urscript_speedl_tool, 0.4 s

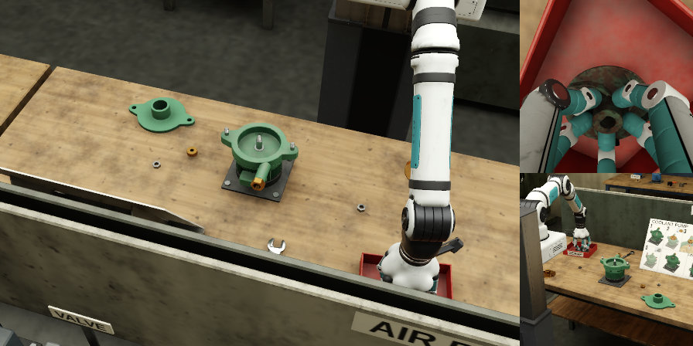R 284 1066 592, 0 100 0, -51 0 -86, 29, tips 0 -21 146, 21 -6 146, 13 20 146, -13 19 146, -21 -6 146. Base. Camera 1090, 1 76 65, 100 -1 0

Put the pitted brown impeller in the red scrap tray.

speedl(in_tool([0.000, -0.001, -0.002, 0.00, 0.00, 0.00]), a=5)
rq_move(188)
set_thumb([0.000, -0.010, 0.001])
set_index([0.004, -0.003, 0.000])
set_middle([0.005, 0.006, 0.001])
set_ring([-0.004, 0.006, 0.001])
set_little([-0.007, -0.004, 0.000])
set_base([0.000, 0.000, 0.000])
